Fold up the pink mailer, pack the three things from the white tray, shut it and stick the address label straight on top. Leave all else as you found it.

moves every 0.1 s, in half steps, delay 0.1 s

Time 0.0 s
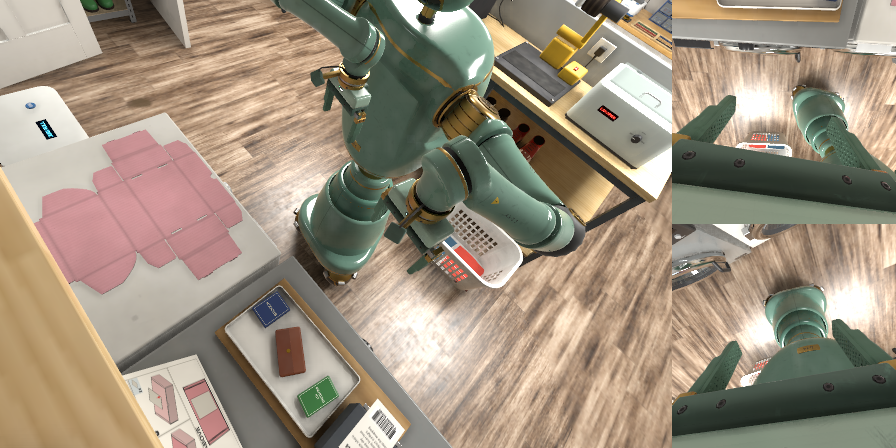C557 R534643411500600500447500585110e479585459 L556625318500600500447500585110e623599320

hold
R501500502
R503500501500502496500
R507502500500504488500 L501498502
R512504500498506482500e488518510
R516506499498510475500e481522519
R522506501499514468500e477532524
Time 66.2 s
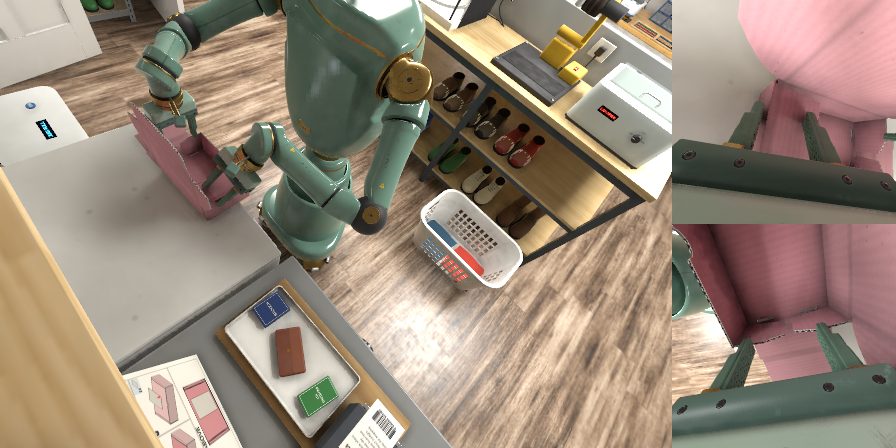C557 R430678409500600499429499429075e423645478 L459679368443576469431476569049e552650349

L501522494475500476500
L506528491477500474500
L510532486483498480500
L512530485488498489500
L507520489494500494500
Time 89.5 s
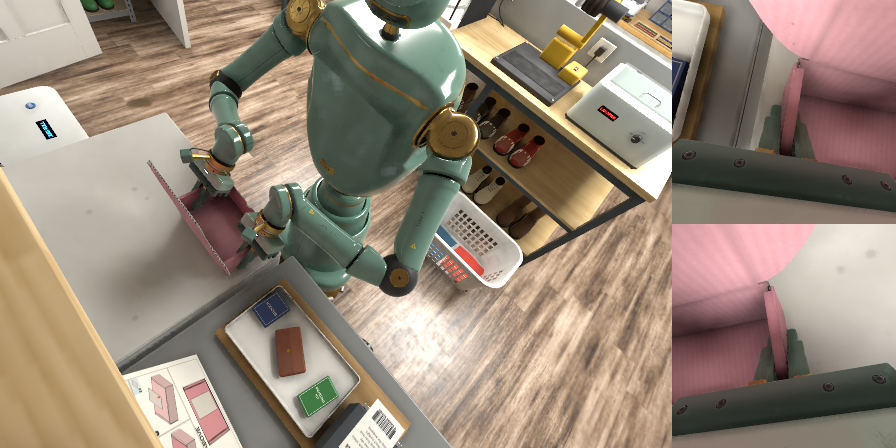C557 R446691367454579460434499575009e454665457 L480690327455579459435502576010e568650313

hold
hold
hold
R500500500500500500500 L500500500500500500500
hold
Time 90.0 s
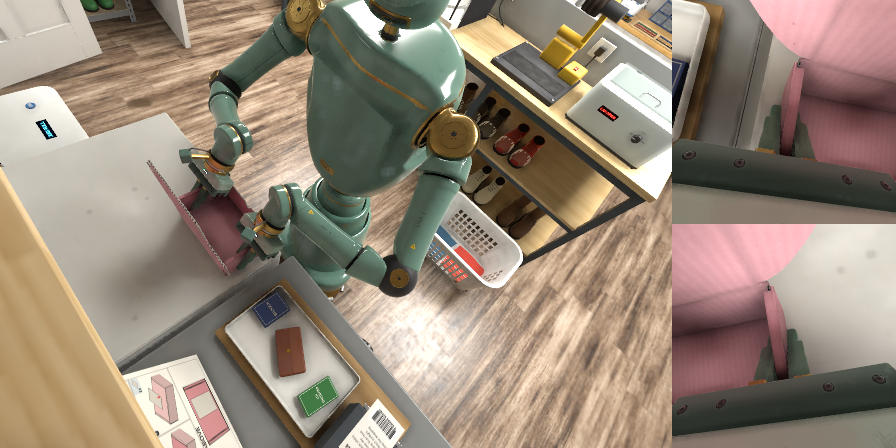C557 R446691367454579460434499575009e454665457 L480690327455580459435502576010e568650313

hold
hold
hold
R501500502500500500515 L501500502500500500515
R501500502500500500513 L501500502500500500512
hold
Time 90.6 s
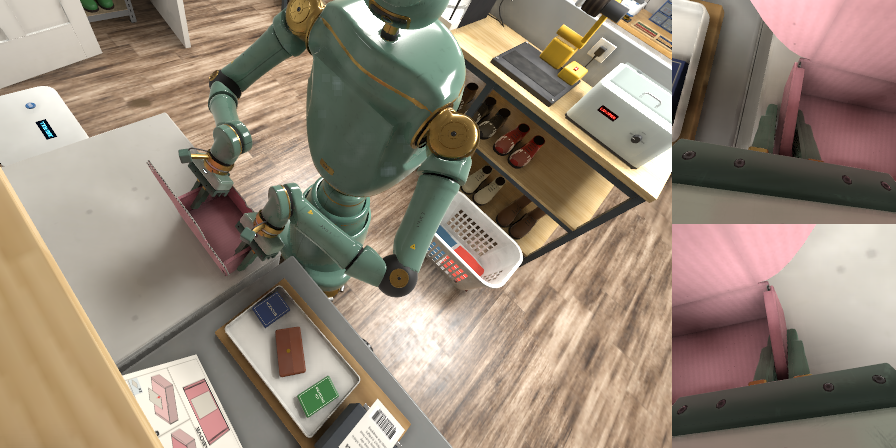C557 R446691367454580460434499575023e454665457 L480690327455580460434501576025e568650313

R500500500 L500500500
L500500500498500501500
hold
R500498500498500501500 L500500500
R500496500497500502500 L501498502499500503500
R499494503 L501494502498498504500
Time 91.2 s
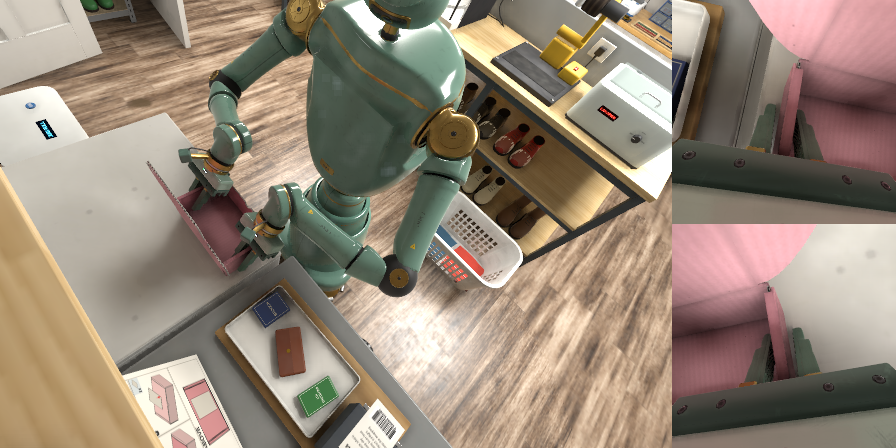C557 R446691367454579460434499575022e454665457 L480690327455580460434501575022e567650313

R499492503497500502500 L503494501498498504500
R504478507500500500500 L508478505501498502500
R519452514504500495500 L521442518507500496500
R527430523508500490500 L531418523509504487500
R524426530510500486500e491486475 L538422516508514483500
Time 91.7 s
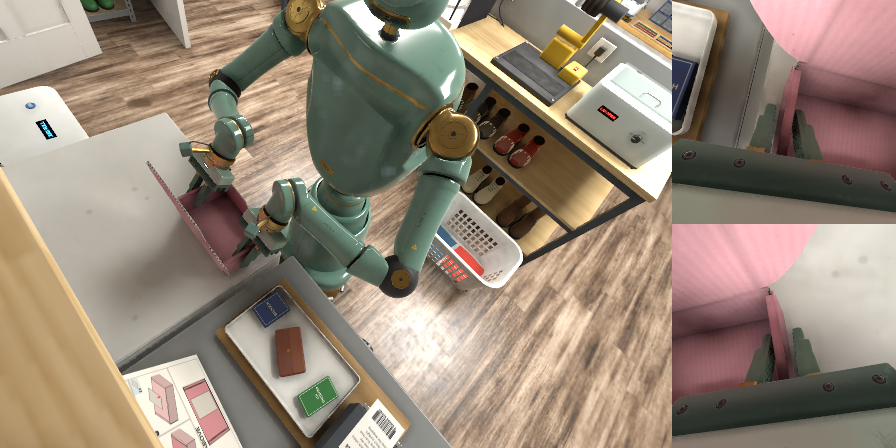C557 R447685369455579460434500575022e454665457 L482684329455580460434500575022e568649312

R507434538510498482500 L544438498503530479500
R484448546509496473500 L551454480501548476500
R467458556507496467500 L553464469499560472500
R460462561507494462500 L553472464498566471500
R456464561507494462500e465454557 L550478459499566472500
